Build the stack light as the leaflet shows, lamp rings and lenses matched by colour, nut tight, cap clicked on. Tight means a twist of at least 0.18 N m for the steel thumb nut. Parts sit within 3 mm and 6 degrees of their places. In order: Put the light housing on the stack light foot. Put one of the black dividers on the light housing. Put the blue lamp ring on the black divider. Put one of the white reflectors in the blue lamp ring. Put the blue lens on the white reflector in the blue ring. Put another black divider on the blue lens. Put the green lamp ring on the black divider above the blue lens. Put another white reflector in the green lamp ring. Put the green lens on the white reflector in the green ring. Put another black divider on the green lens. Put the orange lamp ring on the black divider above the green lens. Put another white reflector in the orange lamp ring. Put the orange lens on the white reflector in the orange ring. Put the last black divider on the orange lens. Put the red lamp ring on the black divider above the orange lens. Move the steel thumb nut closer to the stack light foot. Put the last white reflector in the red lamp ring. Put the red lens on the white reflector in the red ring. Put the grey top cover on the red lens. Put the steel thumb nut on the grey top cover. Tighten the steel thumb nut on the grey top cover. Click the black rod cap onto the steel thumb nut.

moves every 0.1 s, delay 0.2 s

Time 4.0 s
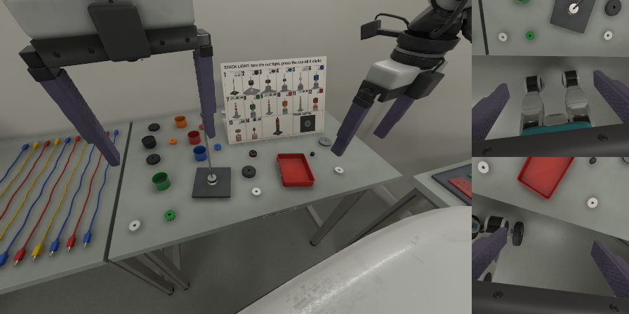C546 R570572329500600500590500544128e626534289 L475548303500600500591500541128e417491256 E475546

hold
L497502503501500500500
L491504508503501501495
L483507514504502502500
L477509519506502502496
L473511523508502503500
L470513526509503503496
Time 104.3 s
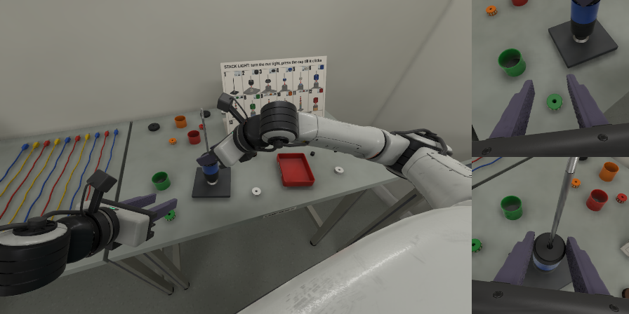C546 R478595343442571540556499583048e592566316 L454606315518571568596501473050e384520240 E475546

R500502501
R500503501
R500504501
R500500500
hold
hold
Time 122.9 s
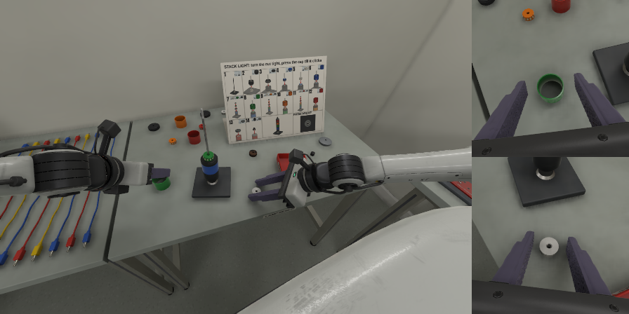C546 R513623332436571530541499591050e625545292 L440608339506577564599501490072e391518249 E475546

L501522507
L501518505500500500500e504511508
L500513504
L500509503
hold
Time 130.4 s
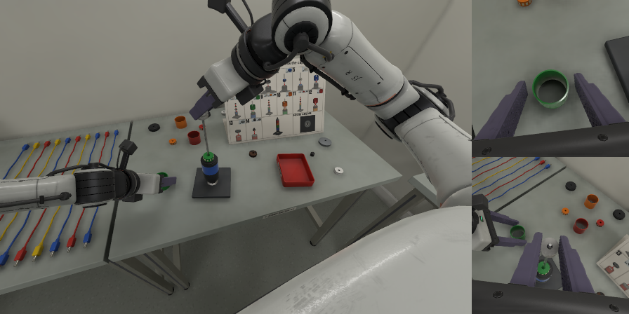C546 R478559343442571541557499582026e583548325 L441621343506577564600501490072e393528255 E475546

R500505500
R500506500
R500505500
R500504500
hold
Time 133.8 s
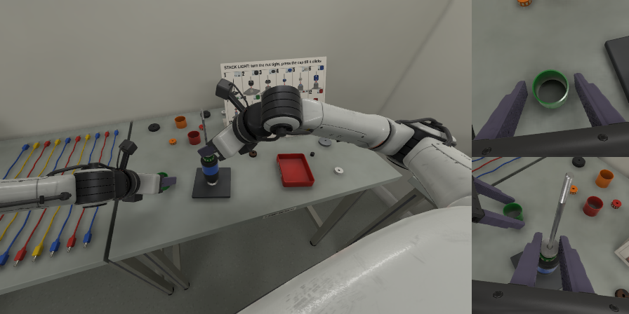C546 R478588343442571541557499582026e591561319 L441621343506577564600501490072e393528255 E475546

R500502500
R500502500
R500502500
R500502500
R500502500
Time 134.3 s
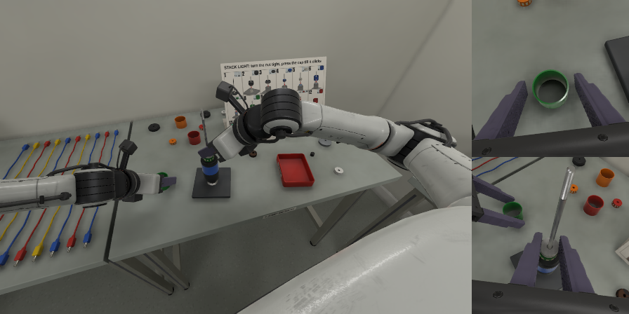C546 R478589343442571541557499582026e591562318 L441621343506577564600501490072e393528255 E475546

R500503500
R500504500
R500500500
hold
hold
hold
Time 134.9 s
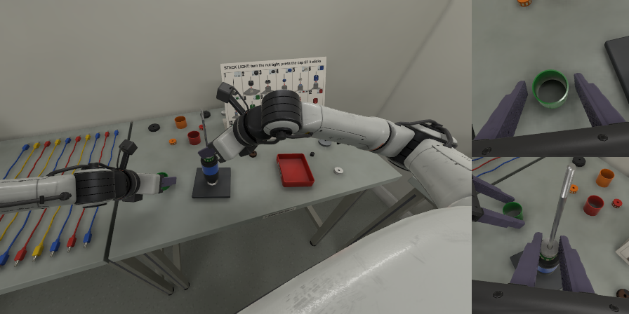C546 R478589343442571541557499582026e591562318 L441621343506577564600501490072e393528255 E475546

hold
hold
R500500500500500500525
hold
hold
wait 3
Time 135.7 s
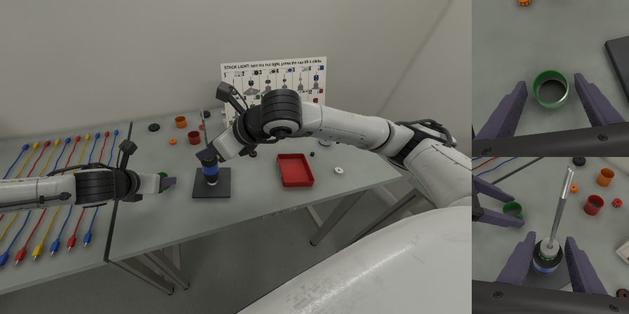C546 R478589343442571541557499582051e591562318 L441621343506577564600501490072e393528255 E475546

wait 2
R504500497
R510500493
R516500489
R520499487
R525498490
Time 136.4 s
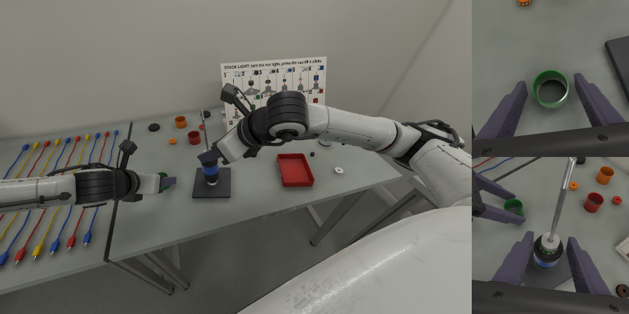C546 R482589340442571541557499582051e596561316 L441621343506577564600501490072e393528255 E475546

R529499494
R530498501500499500500
R529498508
R529498512499499500500
R529497513
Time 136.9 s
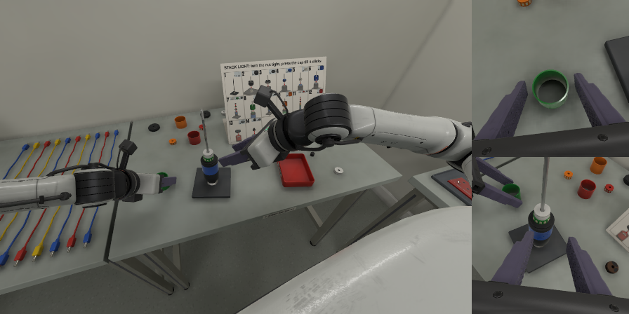C546 R496588338442571541556499583051e609554308 L441621343506577564600501490072e393528255 E475546

R529497513500499500500
R529498513
R527498512500499500500
R525498511
R521498510
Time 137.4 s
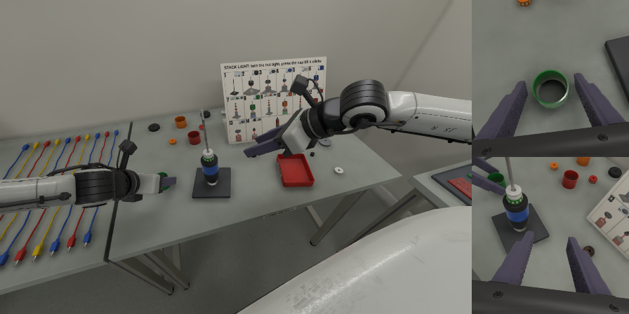C546 R513587346441571539554499584051e625538291 L441621343506577564600501490072e393528255 E475546

R518499508
R514500506
R509500504500499500500
R505500502
hold
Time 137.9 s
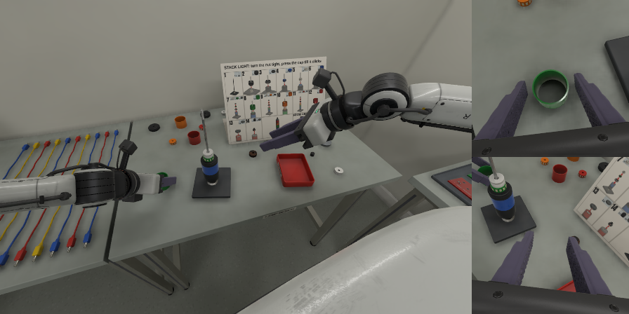C546 R522586350441571538554499584051e628532285 L441621343506577564600501490072e393528255 E475546

hold
hold
L500500500500500500497
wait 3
L500500500500500500497
hold
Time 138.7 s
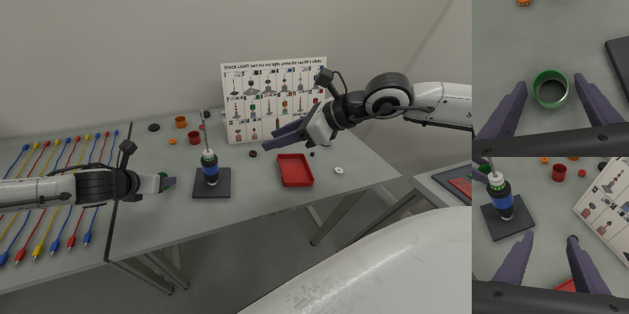C546 R523586350441571538553499584051e629531284 L441621343506577564600501490069e393528255 E475546

L500500500500500500497
hold
L500500500500500500497
hold
L500500500500500500497
